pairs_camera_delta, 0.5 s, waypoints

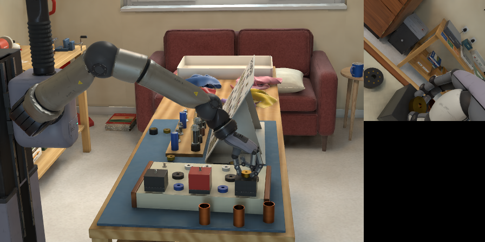R 170 133 1510, 2 95 31, 96 7 -28, 19, tips 11 23 104, 20 54 105, 5 55 105, -9 34 54. Base. Camera 718, -3 -95 -31

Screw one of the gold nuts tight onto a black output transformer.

position x=+1 y=-1 z=+0 rotation rx=+0.7 ry=+30.4 rz=+9.9 grip=-18 thumb thumb_x=+8 thumb_y=+32 thumb_z=-14 index index_x=-2 index_y=-15 index_z=-5 middle middle_x=+0 middle_y=-16 middle_z=-7 ring ring_x=+0 ring_y=+0 ring_z=-4 | base forward=+0 left=+0 turn_left=+0.0
